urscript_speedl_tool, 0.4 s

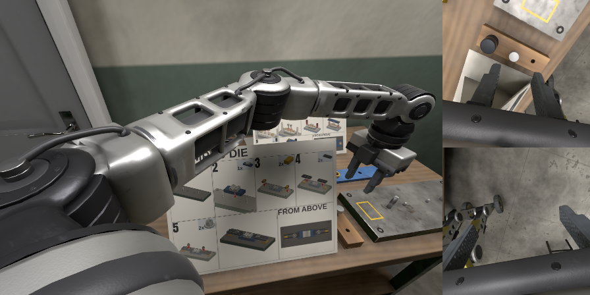R 493 151 -286, 0 100 0, 62 0 -79, 110. L 352 355 349, 0 100 0, 37 0 -93, 42. Base. Head 52 36. Camera 520, 0 58 81, 100 0 0

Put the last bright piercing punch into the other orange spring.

speedl(in_tool([0.000, 0.000, 0.000, 0.00, 0.00, 0.00]), a=5) # right
rq_move(0) # right
speedl(in_tool([-0.019, 0.012, 0.070, 0.01, -0.01, -0.04]), a=5) # left
rq_move(157) # left
set_base([0.000, 0.000, 0.000])
set_head([0.00, 0.00])
